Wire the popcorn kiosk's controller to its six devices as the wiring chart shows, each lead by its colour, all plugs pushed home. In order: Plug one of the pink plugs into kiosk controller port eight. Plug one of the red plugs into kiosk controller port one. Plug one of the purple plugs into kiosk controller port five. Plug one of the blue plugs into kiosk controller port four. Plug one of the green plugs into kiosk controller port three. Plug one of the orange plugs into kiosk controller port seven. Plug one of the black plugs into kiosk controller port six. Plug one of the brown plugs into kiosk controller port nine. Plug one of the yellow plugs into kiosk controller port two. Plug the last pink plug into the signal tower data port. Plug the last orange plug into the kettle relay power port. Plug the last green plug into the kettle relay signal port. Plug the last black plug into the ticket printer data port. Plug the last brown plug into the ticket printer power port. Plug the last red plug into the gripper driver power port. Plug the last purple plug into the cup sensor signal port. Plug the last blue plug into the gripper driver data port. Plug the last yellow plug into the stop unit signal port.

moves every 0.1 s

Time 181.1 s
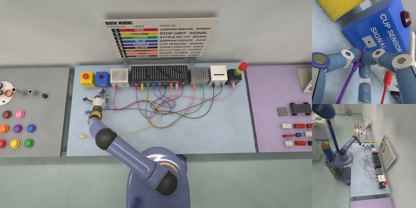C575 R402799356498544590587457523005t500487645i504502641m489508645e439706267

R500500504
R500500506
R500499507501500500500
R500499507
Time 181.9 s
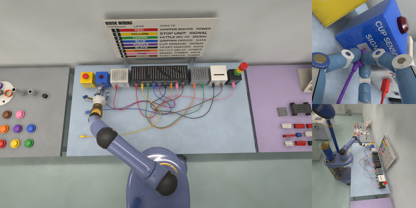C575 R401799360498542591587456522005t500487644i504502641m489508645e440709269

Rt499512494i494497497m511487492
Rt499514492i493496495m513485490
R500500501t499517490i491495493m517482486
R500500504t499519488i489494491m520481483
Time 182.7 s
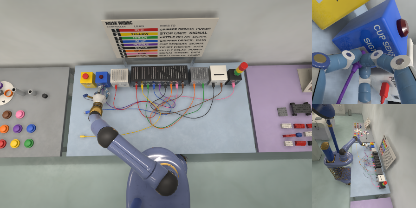C575 R401799362498542591587456522002t500488643i501501639m489508644e440711270

Rt500516491i488493491m523485483
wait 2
R500502506t500508496i494496496m512492493
R501501504t500499500i500499500m500499500
R501501503i501500500m499500500
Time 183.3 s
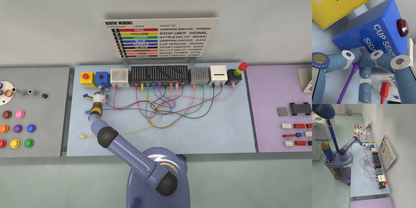C575 R401799362498542591587456522002t500488644i501501639m489508644e440710270

R501501503t500499500i502501500m499500500
R501501501m499500500
R501498498
R501490491
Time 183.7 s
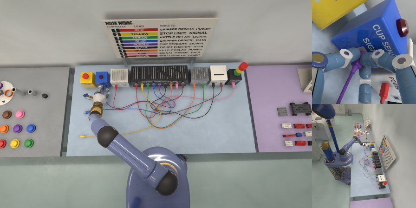C575 R402799363498541591587456522007t500485644i503502639m488509645e440710270

R500482484500498499500t500499499i502501500m498500499
R499481479499489499500t500494501i509506504m495502501
R497485477498481499500t500493502i513508506m494503502
R497491478497476498500t500494502i513508506m494502502
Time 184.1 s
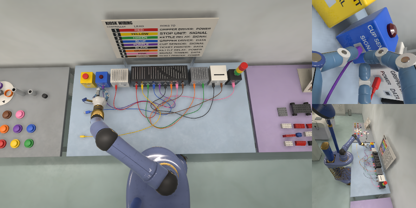C575 R400792354485542589582455535017t500481645i510506642m484510645e442698266

R497496481497474498500t500496501i510505504
R496498482496473498500i506503502m497501500
R495499482496472498500t500498501i504502502
R496499482497472498500
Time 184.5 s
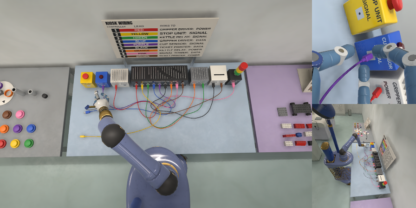C575 R397791345454547575561455565030t500477646i519511646m480512646e452689270

R496500482497472498500
R495501482497472498500
R494502482497472498500
R495503483498472498500e532503522
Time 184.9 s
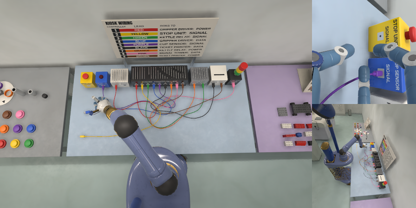C575 R395791337433551554533456583032t500476647i520512647m479512646e465686279

R495505483498472498500e531507523
R495506483498472497500e531511523
R494507484498472497500e528515522
R494508484498471497500e520517518
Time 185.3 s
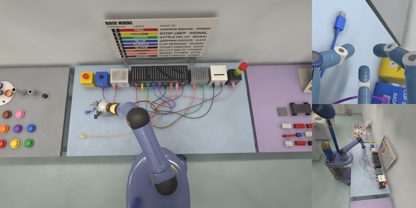C575 R391794327419556518491458590032t500476647i520512647m479512646e477690288

R494510485499473497500
R492519486499478498500
R490526489499484498500
R493518494499491499500
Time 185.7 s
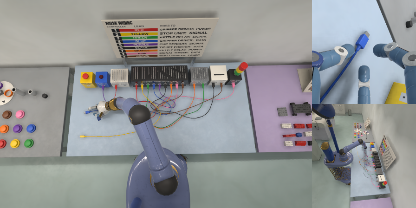C575 R388802320420559491461460583032t500476647i520512647m479512646e475699292

hold
R500499500500500500500
hold
R497501501500499500500
